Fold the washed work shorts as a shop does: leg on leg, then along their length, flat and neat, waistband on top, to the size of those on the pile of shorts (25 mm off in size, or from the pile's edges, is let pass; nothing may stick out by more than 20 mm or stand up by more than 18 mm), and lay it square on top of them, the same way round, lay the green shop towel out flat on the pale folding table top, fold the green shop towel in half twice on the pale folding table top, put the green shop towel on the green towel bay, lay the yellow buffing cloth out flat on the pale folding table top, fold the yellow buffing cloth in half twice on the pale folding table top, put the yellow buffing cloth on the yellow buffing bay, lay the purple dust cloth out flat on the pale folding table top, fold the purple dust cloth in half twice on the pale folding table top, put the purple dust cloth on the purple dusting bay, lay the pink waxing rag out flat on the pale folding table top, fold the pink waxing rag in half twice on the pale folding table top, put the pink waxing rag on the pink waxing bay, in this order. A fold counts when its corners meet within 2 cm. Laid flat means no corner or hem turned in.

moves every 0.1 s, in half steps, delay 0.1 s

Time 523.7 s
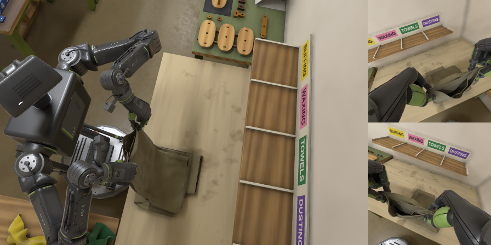C569 R461738296498592539598510482000t515538626i517555626m506545563r489543556l478542551e419736224 L468738331485592465402490518000t514464626i517448626m506455563r490457556l478458551e473720419

R494468502 L496470504498500496500
R496470502500500496500e494474500 L494472504498500496500
R496476502 L496478504
R496480502500500498500 L498484504
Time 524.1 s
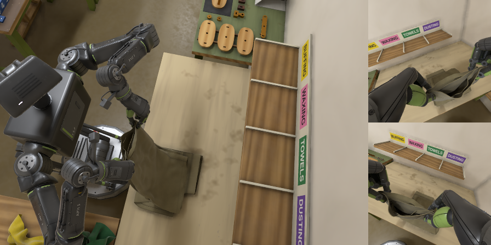C569 R461732296500592538598507482000t515538626i517555626m506545563r489543556l478542551e418732224 L467733331487592464402493518000t514464626i517448626m506455563r490457556l478458551e472717419

L498492502500500498500
L498494502
hold
hold
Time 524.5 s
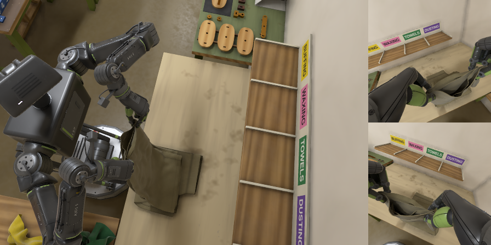C569 R460730296501592538598506482000t515538626i517555626m506545563r489543556l478542551e418730224 L467731331489593464402495518000t514464626i517448626m506455563r490457556l478458551e472716419

hold
hold
hold
hold
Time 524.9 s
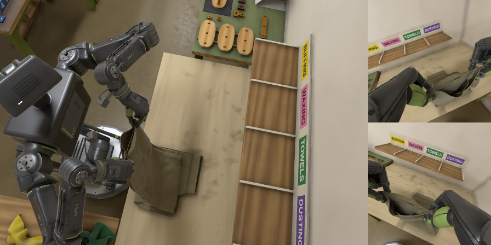C569 R460730296501592538598506482000t515538626i517555626m506545563r489543556l478542551e418730224 L467731331489593464402495518000t514464626i517448626m506455563r490457556l478458551e472716419

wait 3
R498504502 L498508502500500502500
R498514502 L496518502
R498526502500500502500 L496526504500500504500
R496532504500500504500 L496532506502500504500
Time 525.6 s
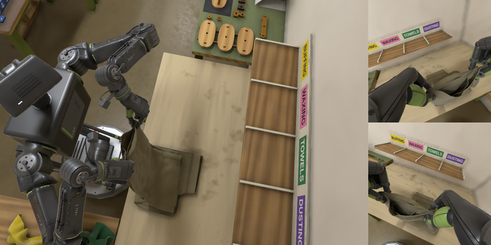C569 R460733296501592538598506482000t515538626i517555626m506545563r489543556l478542551e417731223 L467733331487592464402494518000t514464626i517448626m506455563r490457556l478458551e472717419

R498538504500500506500 L500538506502500504500
R500540504502500506500 L500542504502500506500
R500542502502500506500 L500542504502500506500
R500542502 L502540502500500506500
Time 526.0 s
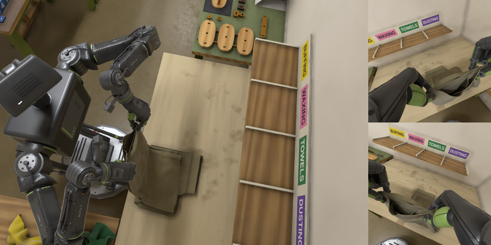C569 R460742297497592539598511482000t515538626i517555626m506545563r489543556l478542551e415735222 L467742331483592465402489518000t514464626i517448626m506455563r490457556l478458551e473722420

R498538502500500506500 L504538502500500506500
R500538502501502508500 L504538500501500508500
R512536501501500508500 L512536501501500508500
R522536497501500508500 L522536499501500508500
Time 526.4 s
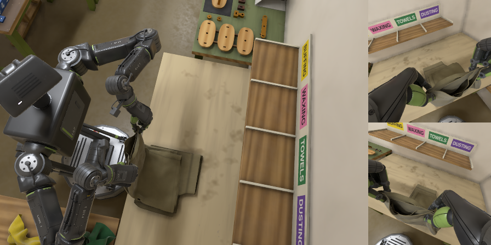C569 R461752296492591540597516482000t515538626i517555626m506545563r489543556l478542551e413741221 L468752331478591466403483518000t514464626i517448626m506455563r490457556l478458551e474730422

R530534496501500510500 L528534498501500510500
R532528496501500510500 L530530496501500510500
R534522496501500508500 L534524496501500508500
R534516494501500508500 L536518494501500508500
